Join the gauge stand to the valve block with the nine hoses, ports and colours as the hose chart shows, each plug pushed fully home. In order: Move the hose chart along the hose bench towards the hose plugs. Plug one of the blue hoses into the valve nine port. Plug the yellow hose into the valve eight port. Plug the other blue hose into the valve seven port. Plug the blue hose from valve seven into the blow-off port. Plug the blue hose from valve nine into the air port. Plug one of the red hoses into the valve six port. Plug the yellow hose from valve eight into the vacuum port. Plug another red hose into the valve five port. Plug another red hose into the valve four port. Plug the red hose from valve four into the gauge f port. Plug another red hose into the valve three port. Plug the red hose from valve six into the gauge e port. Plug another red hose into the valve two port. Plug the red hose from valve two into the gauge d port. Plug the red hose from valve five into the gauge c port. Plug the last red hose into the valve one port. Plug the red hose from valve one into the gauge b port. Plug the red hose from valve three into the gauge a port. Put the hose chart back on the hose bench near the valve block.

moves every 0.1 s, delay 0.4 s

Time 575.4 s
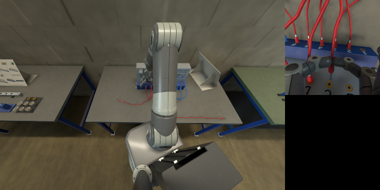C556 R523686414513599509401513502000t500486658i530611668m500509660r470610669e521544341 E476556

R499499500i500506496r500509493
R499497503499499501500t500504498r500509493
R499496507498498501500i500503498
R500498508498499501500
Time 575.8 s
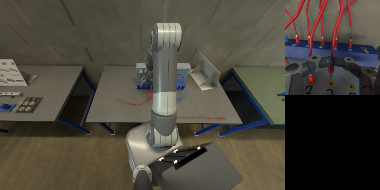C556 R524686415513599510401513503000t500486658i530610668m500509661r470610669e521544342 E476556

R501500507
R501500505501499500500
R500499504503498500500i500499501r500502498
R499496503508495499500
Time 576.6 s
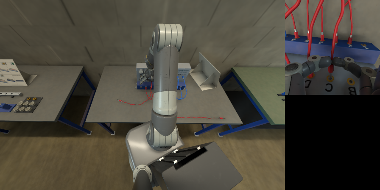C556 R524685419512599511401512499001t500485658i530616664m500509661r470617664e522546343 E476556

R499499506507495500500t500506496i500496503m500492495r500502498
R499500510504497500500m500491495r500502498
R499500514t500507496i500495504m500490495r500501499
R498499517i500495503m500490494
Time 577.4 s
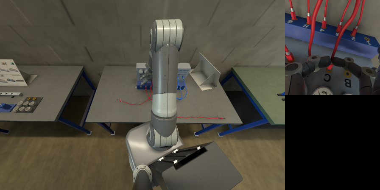C556 R524684423508593537402514486001t500485659i530611668m500509661r470611668e520541338 E476556

Rt500509495i500495503r500495503
R498498508m500485491r500494504
R498498504t500510495i500496502m500484491r500493504
R499499503t500511494i500496502m500483490r500493504
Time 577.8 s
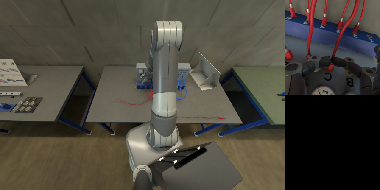C556 R524684426508593536402514486001t500485658i530605671m500510660r470612667e521542340 E476556

hold
R499499504i500496502r500494503
Rr500494503
Rm500484490r500496502
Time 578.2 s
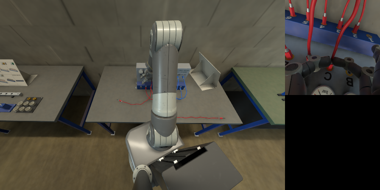C556 R524684425508592537402514486001t500485659i530600674m500509660r470606671e520542339 E476556

Rt500507495i500506497m500489493r500505497
Rt500501498i500517490m500499497r500516490
Rt500496499m500507499r500521486
Rt500496499i500520486m500508500r500516489
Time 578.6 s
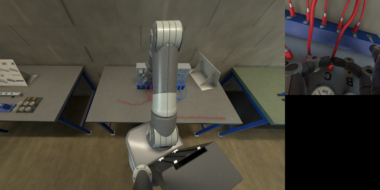C556 R524684425508592537402514486001t500485659i530596676m500509660r470599674e520542339 E476556

Rt500495500i500515488m500508501r500512491
Ri500511491m500504501r500508494
Rt500496501m500501500
R500498503
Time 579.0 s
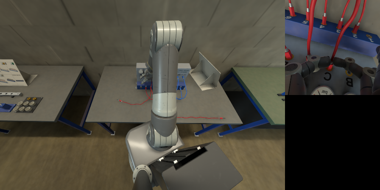C556 R524684425508592537402514486005t500484658i530611667m500512659r470615665e520542339 E476556

R500496502m500499500
R500493501
R500490499
R501489494499501500500t500501500
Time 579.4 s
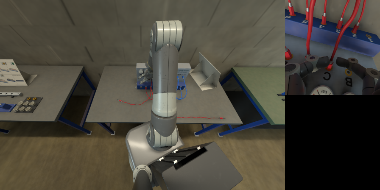C556 R523684425508592537402514485013t500481657i530624657m500518660r470625657e520542339 E476556

R506486488499504500500
R512484482500508501500t500497500m500505500
R521483476500512501500
R529484471499514501500
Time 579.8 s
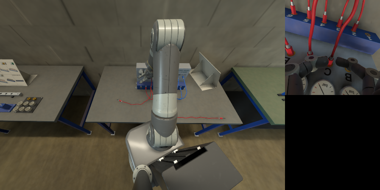C556 R523681425508592538402514485015t500479658i530624657m500517660r470625657e521540337 E476556

R538489467499516502500
R545494466499517502500
R549499466500516502500
R549502467500516502500
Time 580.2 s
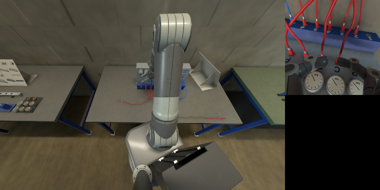C556 R530673416512592536401513499020t500477658i530624657m500521660r470625657e521535329 E476556

R550504467500516502500
R551505468500515501500
R552505468500515501500
R551505469500516501500
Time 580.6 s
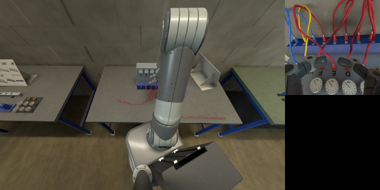C556 R550671401517593533403509523022t500476658i530624657m500522660r470625657e526529320 E476556

R552505470500515501500
R552505470500515501500
R553506470499515501500
R553507471499515501500
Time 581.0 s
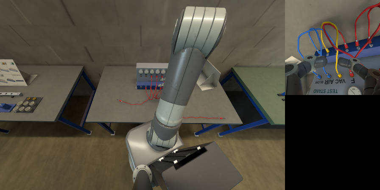C556 R573673386522593529411507546022t500476658i530624657m500522660r470625657e533528316 E476556

R553507471499514502500
R552508471499514502500
R554508472500514502500
R553510473499514503500e533512497
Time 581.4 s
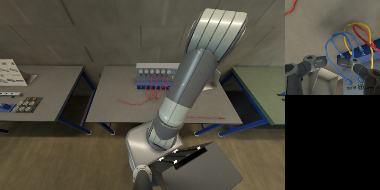C556 R596676373526594523424505565022t500476658i530624657m500522660r470625657e543529314 E476556

R554510473499514504500e534515498
R554511474499514504500
R554511474499514505500
R554511475500514505500
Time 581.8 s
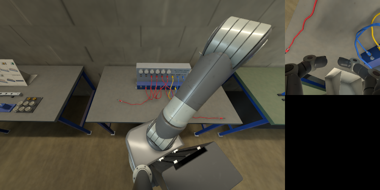C556 R620680360526595516440503580022t500476658i530624657m500522660r470625657e557532312 E476556

R554512475500516505500
R553513476500516505500
R553515478500516505500
R551519478501517506500
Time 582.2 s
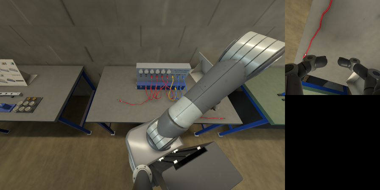C556 R644685348521597509458500591022t500476658i530624657m500522660r470625657e573540310 E476556

R544522481501515507500
R536524484501512507500
R527522489501509506500
R519520492501507505500
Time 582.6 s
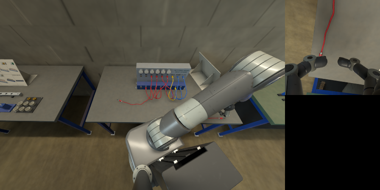C556 R667691338514599505482498598022t500476658i530624657m500522660r470625657e589553309 E476556

R512515494501505504500
R507510496501503502500
R504505499
R501501500500500500500
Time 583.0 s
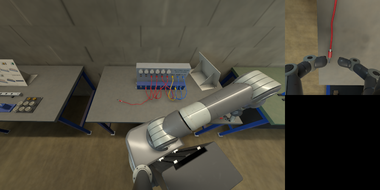C556 R682702332503600505500495600022t500476658i530624657m500522660r470625657e603570307 E476556

hold
hold
R500506500t500503500m500497500
R499512501t500504499i500499501m500495498r500499501
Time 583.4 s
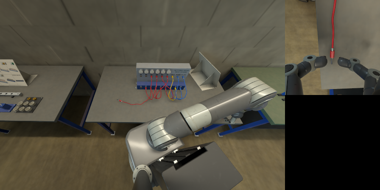C556 R685706330500600505505495600022t500476658i530624657m500522660r470625657e608578306 E476556

R499518502t500503500i500501500m500497500r500499500
R500520503t500504499i500498502m500495498r500499501
R499523502t500500501i500501500m500500501r500500499
R500522501500499499500t500502499i500498502m500496498r500501499
R500518501t500499500i500501499m500502501r500503497
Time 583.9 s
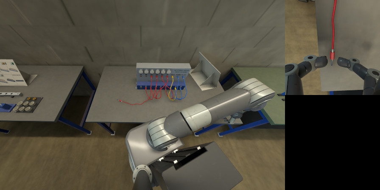C556 R685708330500600505505495600018t500478658i530624657m500520660r470625657e609579306 E476556

R500514501t500499500r500505496
R500510501
R499508500i500503497r500503497
hold
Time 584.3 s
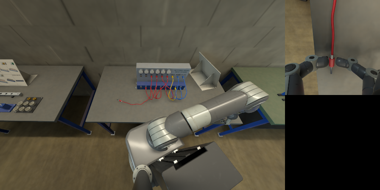C556 R684718331500600505504495600013t500480658i530625657m500517659r470621660e611586307 E476556

hold
Rt500503501i500503497m500496500
Rt500504501m500495500
hold
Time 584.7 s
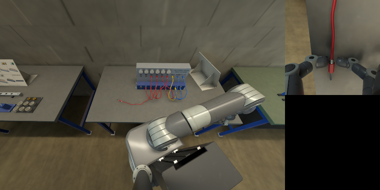C556 R685723332501600505504495600015t500480657i530622659m500518660r470625657e612590307 E476556

Rt500503501i500503497m500495500
Rt500503501m500495500
Rt500498501m500499500
Rt500501499i500502498m500496497r500498502
